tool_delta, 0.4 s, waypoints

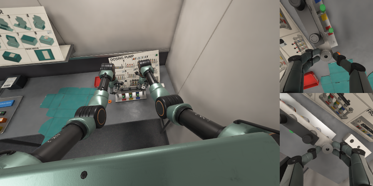R 29 687 494, 0 100 0, 65 0 76, 28, tips 0 -22 145, 12 23 146, -12 23 146. L -193 689 466, 0 100 0, -31 0 -95, 32, tips 0 25 146, 12 -23 146, -12 -24 147. Base. Head -7 57. Camera 806, 0 84 54, 100 0 0

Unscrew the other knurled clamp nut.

R500500500500500510502t500498501i500501501m500501500 L500500500500500511499t500499500i500500500m500500500 B500500500
